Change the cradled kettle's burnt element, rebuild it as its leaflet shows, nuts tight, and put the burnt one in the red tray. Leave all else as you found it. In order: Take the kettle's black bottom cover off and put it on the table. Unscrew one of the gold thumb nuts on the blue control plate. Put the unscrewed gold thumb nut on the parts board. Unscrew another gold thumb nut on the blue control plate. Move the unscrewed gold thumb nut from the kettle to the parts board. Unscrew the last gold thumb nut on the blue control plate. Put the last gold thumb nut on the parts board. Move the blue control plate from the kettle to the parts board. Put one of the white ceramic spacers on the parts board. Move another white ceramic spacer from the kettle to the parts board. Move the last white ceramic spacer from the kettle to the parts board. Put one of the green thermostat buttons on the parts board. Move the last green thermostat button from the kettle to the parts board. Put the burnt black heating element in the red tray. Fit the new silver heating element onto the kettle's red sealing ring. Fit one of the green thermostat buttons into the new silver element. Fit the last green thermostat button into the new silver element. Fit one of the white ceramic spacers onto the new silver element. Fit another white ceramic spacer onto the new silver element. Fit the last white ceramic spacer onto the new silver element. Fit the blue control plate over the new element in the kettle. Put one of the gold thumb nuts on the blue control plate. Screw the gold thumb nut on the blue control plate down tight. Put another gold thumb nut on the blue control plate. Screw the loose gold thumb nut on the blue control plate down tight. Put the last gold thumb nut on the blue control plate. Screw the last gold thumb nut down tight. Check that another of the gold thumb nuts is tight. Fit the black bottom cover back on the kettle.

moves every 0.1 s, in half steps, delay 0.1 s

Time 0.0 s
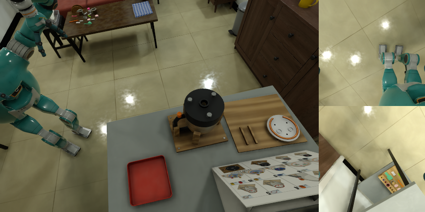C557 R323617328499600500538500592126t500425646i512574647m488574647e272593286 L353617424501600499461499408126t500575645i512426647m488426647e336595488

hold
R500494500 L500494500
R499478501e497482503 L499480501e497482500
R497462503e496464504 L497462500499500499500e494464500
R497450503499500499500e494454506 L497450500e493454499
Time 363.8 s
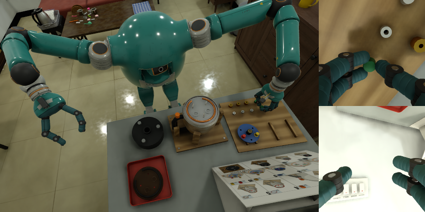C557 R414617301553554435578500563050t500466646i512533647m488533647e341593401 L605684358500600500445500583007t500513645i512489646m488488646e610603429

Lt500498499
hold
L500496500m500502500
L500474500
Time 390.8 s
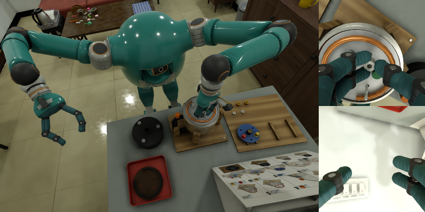C557 R414617301553554435578500563050t500466646i512533647m488533647e341593401 L525640328499600500425499434003t500511646i512491647m488491647e586595371

L500508500
L500518500
L500522500
L500518500
L500514500
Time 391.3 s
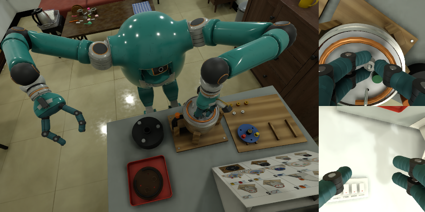C557 R414617301553554435578500563050t500466646i512533647m488533647e341593401 L525644328499600500425500434003t500511646i512491647m488491647e586597371

L500510500
L500508500
L500506500
hold
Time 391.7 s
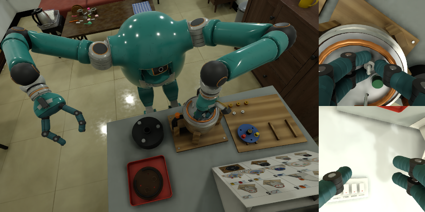C557 R414617301553554435578500563050t500466646i512533647m488533647e341593401 L525646328499600500425499434003t500511646i512491647m488491647e587597370

Lt500497499i500503499m500503499
Lt500499500i500501500m500501500
Lt500501500i500499500m500499500
Lt500502500i500498500m500498500
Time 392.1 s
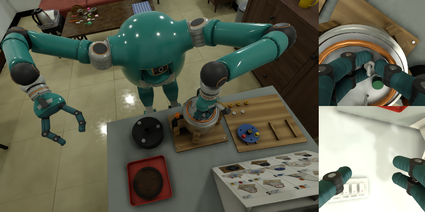C557 R414617301553554435578500563050t500466646i512533647m488533647e341593401 L525646328499600500425499434004t500511646i512491647m488491647e587597370

Lt500504500i500496500m500496500
Lt500504500i500496500m500496500
Lt500504500
Lt500504501
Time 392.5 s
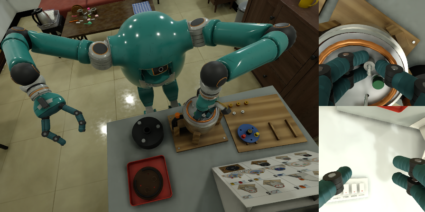C557 R414617301553554435578500563050t500466646i512533647m488533647e341593401 L525646328499600500425500434009t500513645i512487647m488487647e587597370

Lt500504501
Lt500505501
hold
Lt500505501
hold
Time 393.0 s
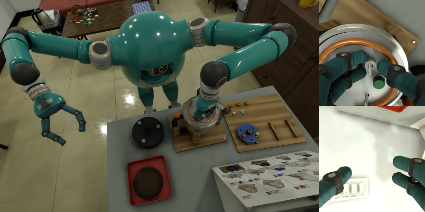C557 R414617301553554435578500563050t500466646i512533647m488533647e341593401 L525646328499600500425500434012t500515645i512486647m488486647e587597370

hold
L499496499
L499490499t500505502
L499482499
L500472500
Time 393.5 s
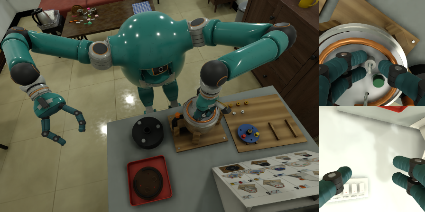C557 R414617301553554435578500563050t500466646i512533647m488533647e341593401 L525645328499600500425499434014t500517646i512486647m488486647e587597370

L500462500t500499500i500499500m500499500
L504456501t500497499
L521462510t500496499m500500499
L545474520500498497500i500500499
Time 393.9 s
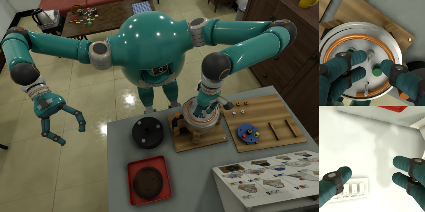C557 R414617301553554435578500563050t500466646i512533647m488533647e341593401 L526636328499600500425499434016t500518646i512485647m488485647e587594372

L576486535500496500500
L600492545500496500500e564502585
L613496552500496500500e564504600
L614498553e556508602
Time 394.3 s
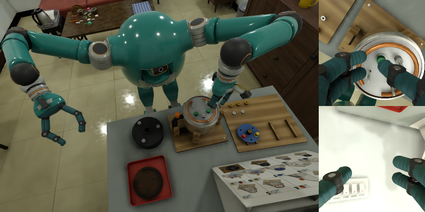C557 R414617301553554435578500563050t500466646i512533647m488533647e341593401 L541633335500600499427499432013t500516646i512486646m488486646e595594383

L613502552501498499500
L611506551501496499500
L607524549501496499500
L597548545501496499500
